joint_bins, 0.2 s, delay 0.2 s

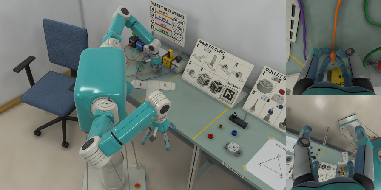R joints 92 115 -55 114 130 -110 -83, 265 -438 414, 5 13 -99, -42 90 10, 126, tips 0 -73 123, 72 0 123, 0 72 123, -72 0 123. L joints 50 98 -82 116 77 -51 14, 338 496 24, 11 5 -99, -92 38 -8, 15, tips 0 12 122, 14 0 122, 0 -17 122, -14 0 122. Torso joints 500. Base. Camera 164 -1262 1403, 3 73 -68, 100 -4 0

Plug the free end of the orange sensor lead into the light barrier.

128 127 128 128 128 128 129 255 128 128 128 128 128 128 128 128 128 128 128 128 129 122 131 117 127 121 152 0 128 128 128 128 128 128 128 128 128 128 128 128 128 128 128 128
